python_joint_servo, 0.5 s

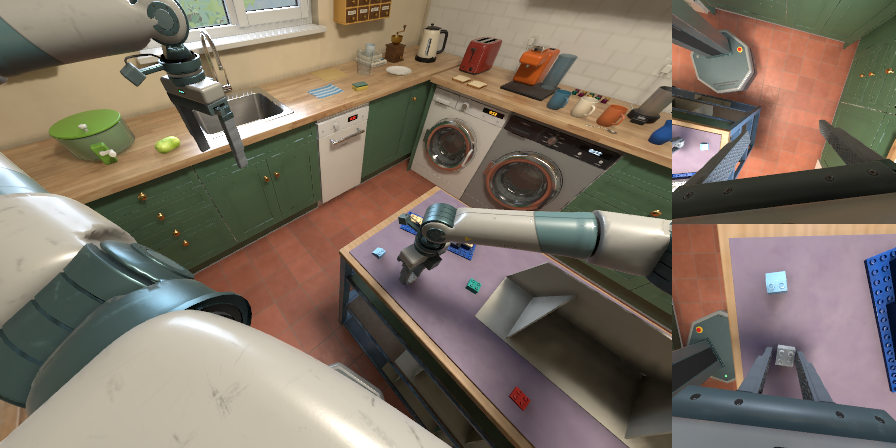R joints 85 13 -112 104 -101 68 35, 507 5 890, 0 0 -100, 86 -52 0, 43. L joints 13 105 -3 116 108 -92 25, 400 543 1204, 0 0 -100, 0 100 0, 128. Torso joints 812. Base. Camera 121 42 1532, 54 32 -78, 51 -86 0
right.servo_j([1.487, 0.234, -1.963, 1.815, -1.762, 1.192, 0.607])
right.gripper.move(0.043)
left.servo_j([0.222, 1.836, -0.054, 2.033, 1.880, -1.607, 0.433])
left.gripper.move(0.128)
torso.move(0.812)
base.move(0.000, 0.000, 0.000)

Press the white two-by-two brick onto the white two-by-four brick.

right.servo_j([1.495, 0.236, -1.957, 1.822, -1.754, 1.199, 0.610])
right.gripper.move(0.000)
